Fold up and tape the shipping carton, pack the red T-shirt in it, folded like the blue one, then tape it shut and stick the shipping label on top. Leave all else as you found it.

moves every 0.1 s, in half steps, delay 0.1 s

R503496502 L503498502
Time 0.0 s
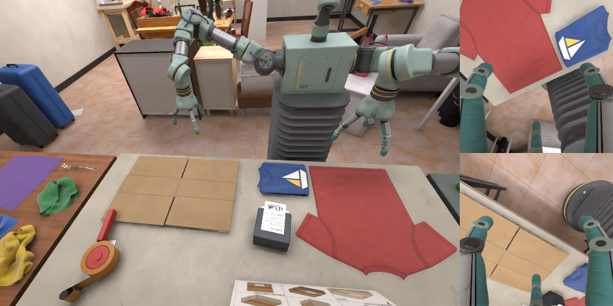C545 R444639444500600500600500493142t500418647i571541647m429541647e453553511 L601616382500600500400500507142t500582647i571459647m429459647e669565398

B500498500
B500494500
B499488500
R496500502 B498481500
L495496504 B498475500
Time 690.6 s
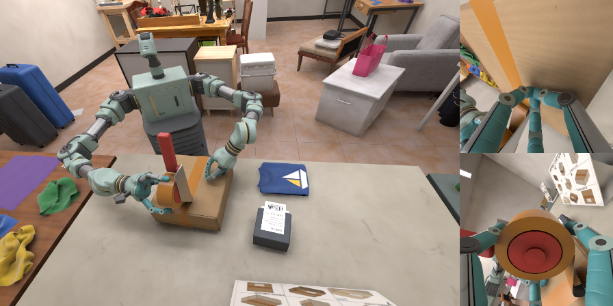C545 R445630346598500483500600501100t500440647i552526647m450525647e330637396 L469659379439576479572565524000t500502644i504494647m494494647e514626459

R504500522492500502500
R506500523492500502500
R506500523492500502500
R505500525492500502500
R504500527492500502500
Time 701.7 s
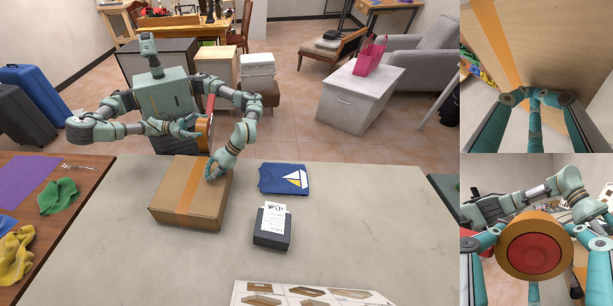C545 R460639429598500482486563423100t500440647i548528647m446524646e356606397 L469659379439576479572565524000t500501644i504494647m494494647e514626459

R498502496
R498504496i476469492m534483494
R496504495
R496504495
R497502493
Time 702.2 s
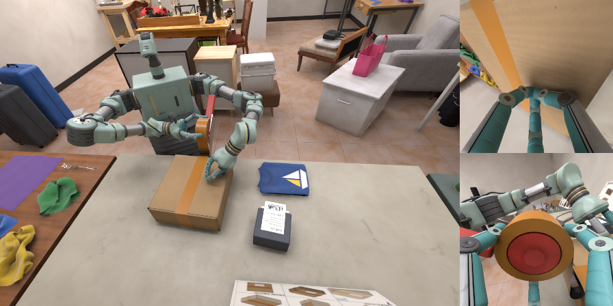C545 R460640429598500483486563424100t500440647i549527647m447524646e356608397 L469659379439576479572565524000t500501644i504493647m494494647e514626459

hold
R498498496i476468492m535484494
R498498496
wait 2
R498500496
R498502496
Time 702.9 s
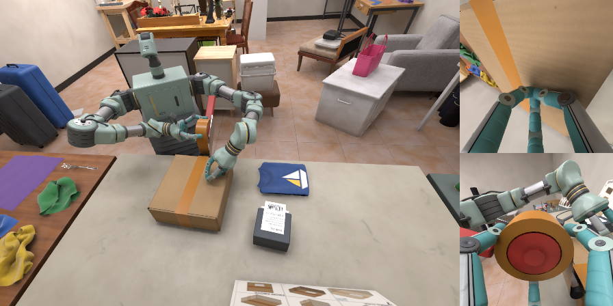C545 R460641429598500483486564424100t500440647i549527647m447524646e356609396 L469659379439576479572565524000t500501644i504493647m494494647e514626459

R498504496
R498504496i476468492m536485494
R496504495
R496504495
R497504493
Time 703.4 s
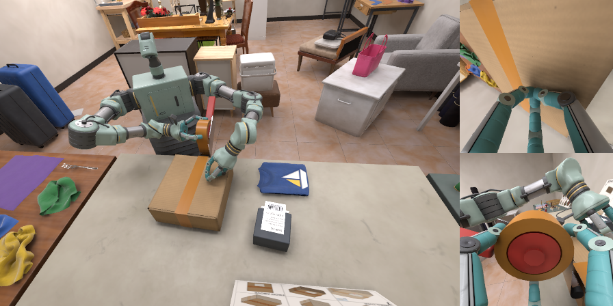C545 R460643429598500483486564424100t500440647i549527647m448524646e356611396 L469659379439576479572565524000t500501644i504493647m494494647e514626459

R497504493
R499506494
R498506496
R498506496
R498504496
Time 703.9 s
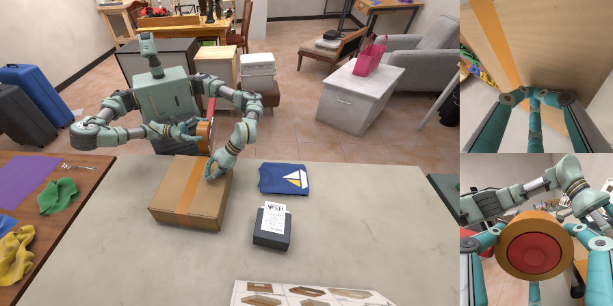C545 R460644429598500483486564424100t500440647i549527647m448524646e356612396 L469659379439576479572565524000t500501644i504493647m494494647e514626459

R498504496
R498504496t499534496m536485493
R496506495
R497506493
R497506493
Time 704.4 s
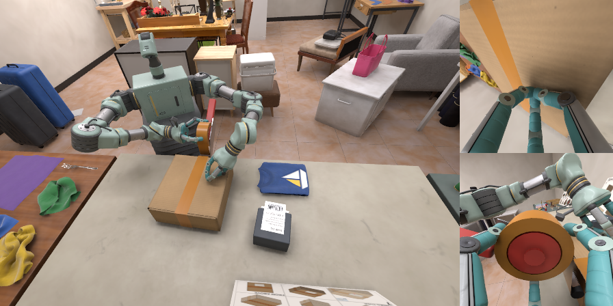C545 R460646429598500483486564424100t500440647i550526647m448525646e357614395 L469659379439576479572565524000t500501644i504493647m494494647e514626459

R499506494
R498506496
R496506495
R496504495
R497504493
